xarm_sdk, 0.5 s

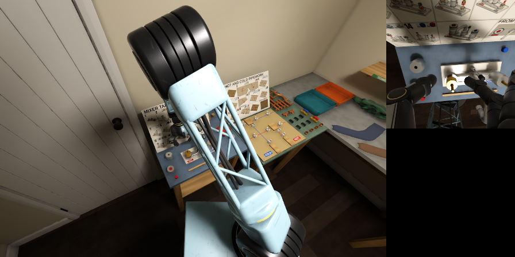R 557 272 127, 2 -6 -100, 37 -92 7, 58, tips 0 -42 176, 30 123 159, 0 40 178, -30 123 158. Base. Camera 17 205 906, 64 1 -77, 1 -100 0
arm.set_servo_cartesian([557.1, 271.7, 126.9, 176.1, 0.1, 22.0])
arm.set_gripper_position(326)
arm.move_thumb(0.0, -41.8, 175.7)
arm.move_index(30.3, 122.9, 158.6)
arm.move_middle(0.0, 39.9, 178.3)
arm.move_ring(-30.3, 123.2, 158.3)
base.move(0.0, 0.0, 0.0)

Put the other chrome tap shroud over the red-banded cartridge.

arm.set_servo_cartesian([516.5, 361.3, 82.2, 176.1, 0.1, 42.2])
arm.set_gripper_position(325)
arm.move_thumb(0.0, -42.2, 175.7)
arm.move_index(30.3, 124.9, 156.7)
arm.move_ring(-30.3, 124.1, 157.4)
